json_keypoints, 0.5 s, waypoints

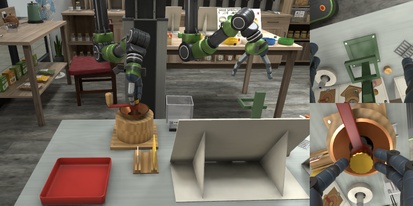R 459 -56 918, 0 0 -100, -97 24 0, 40, tips 0 -29 146, 12 28 147, -12 28 147. L 365 448 990, 0 0 -100, 36 93 0, 126, tips 0 75 145, 12 -74 147, -12 -74 147. Base. Camera 1419 -36 1356, -90 6 -43, 6 100 1
{"right": {"points": [459.4, -56.4, 1038.1, 488.4, -62.8, 918.0, 430.1, -48.7, 918.1], "thumb": [0.0, -29.1, 145.6], "index": [11.5, 27.8, 146.8], "middle": [-11.5, 28.0, 146.8]}, "left": {"points": [365.0, 447.6, 1109.9, 390.8, 516.0, 989.9, 338.9, 379.4, 989.8], "thumb": [0.0, 75.2, 145.4], "index": [11.5, -74.1, 146.5], "middle": [-11.5, -74.1, 146.5]}, "base": [0.0, 0.0, 0.000]}

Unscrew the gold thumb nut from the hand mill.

{"right": {"points": [459.6, -57.1, 1038.7, 482.4, -75.7, 918.6, 435.7, -38.1, 918.9], "thumb": [0.0, -30.1, 145.6], "index": [11.5, 28.8, 146.8], "middle": [-11.5, 28.1, 146.8]}, "left": {"points": [365.0, 447.7, 1109.8, 390.8, 516.2, 989.9, 338.9, 379.6, 989.7]}}
